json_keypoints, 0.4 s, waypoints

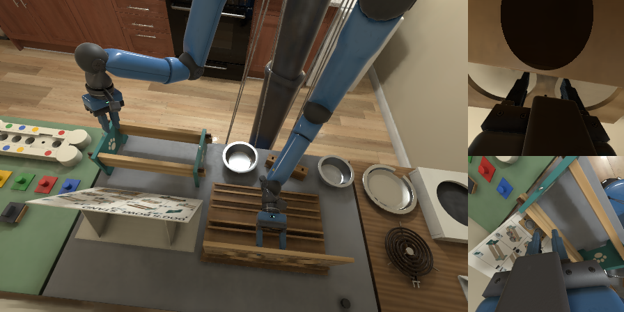R 544 -321 245, 25 2 -97, -97 5 -24, 24. L 538 330 108, 87 49 0, -49 87 0, 64. Base. Camera 707 235 833, -46 -24 -86, -57 82 8
{"right": {"points": [514.4, -323.3, 361.5, 565.2, -321.6, 250.6, 522.6, -319.5, 239.9]}, "left": {"points": [433.7, 271.3, 108.0, 517.8, 366.7, 107.9, 558.9, 293.5, 107.9]}, "base": [0.0, 0.0, 0.000]}

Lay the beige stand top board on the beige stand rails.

{"right": {"points": [514.9, -323.5, 361.2, 565.5, -321.8, 250.3, 523.0, -319.7, 239.6]}, "left": {"points": [440.9, 275.8, 107.7, 525.1, 371.1, 107.8, 566.1, 297.8, 107.5]}, "base": [-0.1, 0.0, 0.000]}
